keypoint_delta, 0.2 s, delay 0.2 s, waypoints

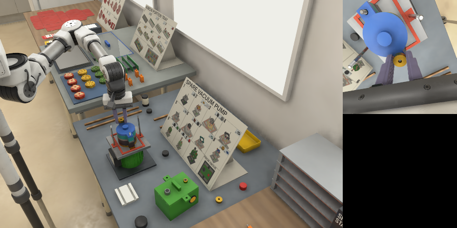R -231 754 973, 0 100 0, -99 0 -13, 24. Base. Camera 953, -2 60 80, 100 3 0

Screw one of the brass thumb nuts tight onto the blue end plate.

R500500499475500488525500515 B500500500
